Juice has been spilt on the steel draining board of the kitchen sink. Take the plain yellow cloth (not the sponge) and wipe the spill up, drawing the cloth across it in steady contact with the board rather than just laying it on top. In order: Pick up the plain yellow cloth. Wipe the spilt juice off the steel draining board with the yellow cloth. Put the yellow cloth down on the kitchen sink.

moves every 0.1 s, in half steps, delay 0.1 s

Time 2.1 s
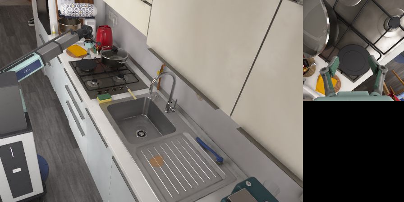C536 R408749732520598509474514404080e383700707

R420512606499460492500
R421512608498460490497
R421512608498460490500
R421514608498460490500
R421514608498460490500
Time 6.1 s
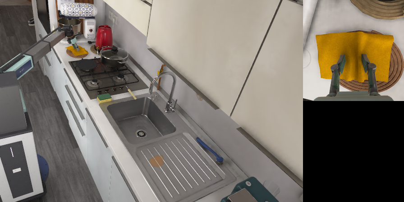C536 R357782816526593527572500431047e336731776

R498504499499500502490
R498504499499500502490
R500504500500500500490
R500504500500500500490
R500504500500500500490
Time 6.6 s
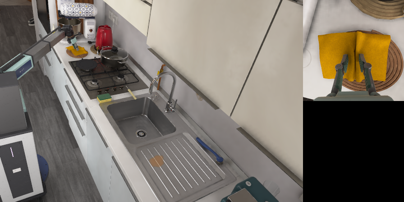C536 R357782815526593527572500431027e336731776

R499504502500500500490
R499504502500500500490
R499504502500500500490
R500502500500500500491
R500488500500500500494
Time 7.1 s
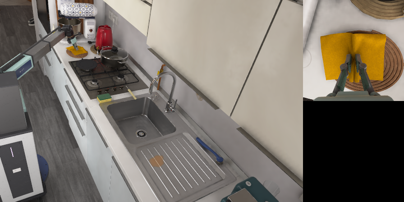C536 R356782815526593527572500431005e336731776

R500468500
R498436499
R500412497
R504394493
R510388482499502502500
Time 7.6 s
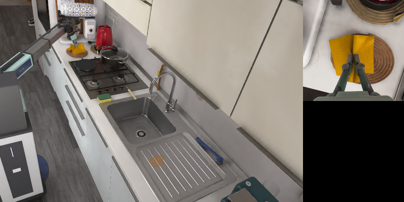C536 R357768815526593527572500431004e336719775

R518390466499508502500
R529398446499514502500
R538416425499522502500
R547430412497526503500
R552442403497528503500
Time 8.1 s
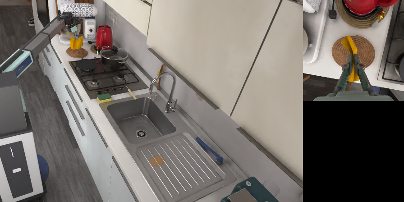C536 R363748803527593523564501423004e341700766

R553450401497528503500
R544460412497524503500
R537470430497520500500
R523482457497512500500
hold
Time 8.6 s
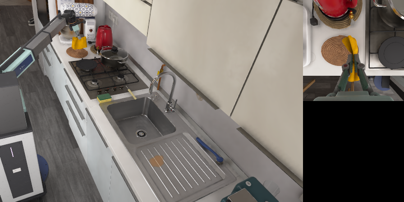C536 R372739785529594517550500414004e348692753

hold
hold
hold
hold
B499500500
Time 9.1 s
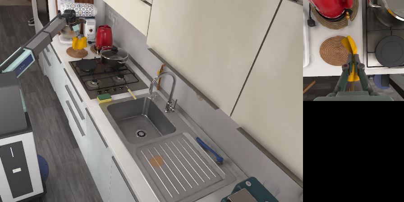C536 R372739785529594517550500413004e348692752

B496500500
B491500500
B486500500
B482500500
B478500500
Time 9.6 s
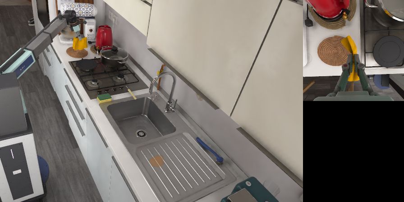C536 R375739779529594516550500413004e351692748

B474500500
B470500500
B466499500
B462499500
B458500499
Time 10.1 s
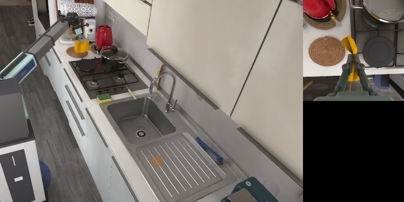C536 R384739765529594516550500413004e360692733

B455500499
B451500500
B448500500
B445499500
B442499500
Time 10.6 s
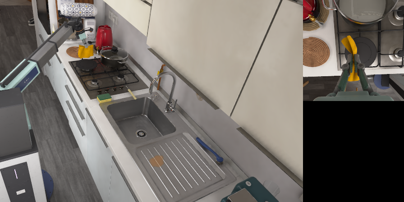C536 R397739742529594516550500413004e373692709

B439500500
B436500499
B434500499
B432499500
B430499500
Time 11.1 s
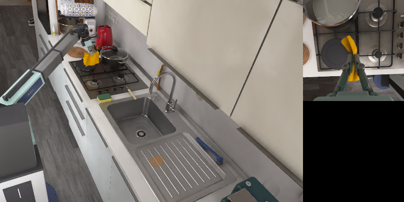C536 R415739711529594516549500413004e391692679

B429500500
B427499500
B426499500
B425500499
B425499499
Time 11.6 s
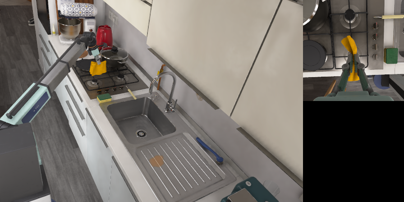C536 R435739676529594516549500413004e411692644

B424499500
B424500500
B424499500
B425499499
B426499499
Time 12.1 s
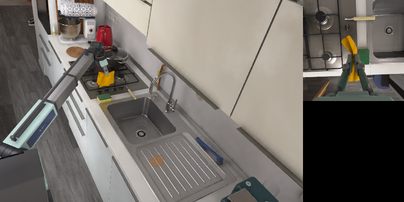C536 R459739637529594516549500413004e432692609

B427499500
B427500500
B429499500
B431499500
B433499499
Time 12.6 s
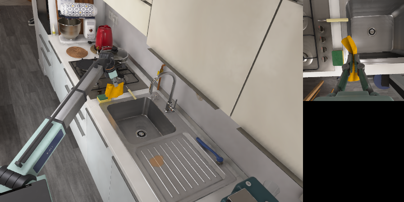C536 R476739607529594516549500413004e452692575

B434499499
B437500500
B439499500
B442499500
B445500500
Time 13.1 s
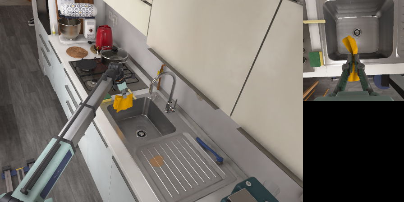C536 R494739577529594516549500413004e469692545

B449499500
B452499500
B455500499
B459499499
B463499500
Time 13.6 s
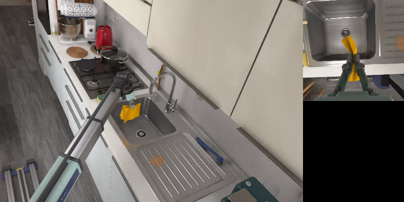C536 R507739555529594516549500413004e482692523

B467500500
B471500500
B475499500
B479499500
B483500500
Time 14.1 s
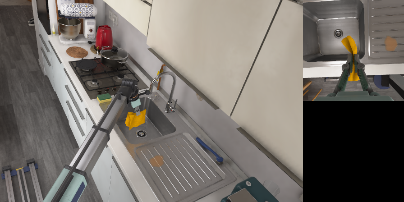C536 R515739542529594516549500413004e490692510

B487500500
B492500500
hold
hold
hold
